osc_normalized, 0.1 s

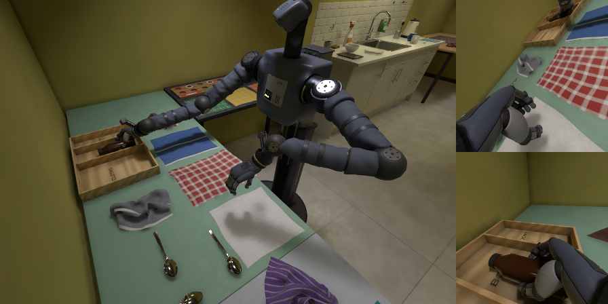R 773 -408 39, 64 -6 -76, 0 -100 8, 47, tips 16 11 125, 21 73 125, 3 73 125, -13 70 122, -27 86 110. L 452 221 113, 0 -1 -100, -91 42 0, 36, tips 15 -22 124, 21 -72 126, 4 -72 125, -12 -72 122, -28 -75 109. Base. Camera 820 684 732, -44 -66 -61, -84 54 2

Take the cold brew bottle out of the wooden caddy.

[-0.005, -0.001, 0.023, 0.000, 0.000, 0.000, 0.32, 0.000, 0.000, 0.000, 0.000, 0.000, 0.000, 0.000, 0.000, 0.000, 0.000, 0.000, 0.000, 0.000, 0.000, 0.000, 0.000, 0.000, 0.000, 0.000, 0.000, 0.000, 0.25, 0.000, 0.000, 0.000, 0.000, 0.000, 0.000, 0.000, 0.000, 0.000, 0.000, 0.000, 0.000, 0.000, 0.000, 0.000, 0.000, 0.000, 0.000]
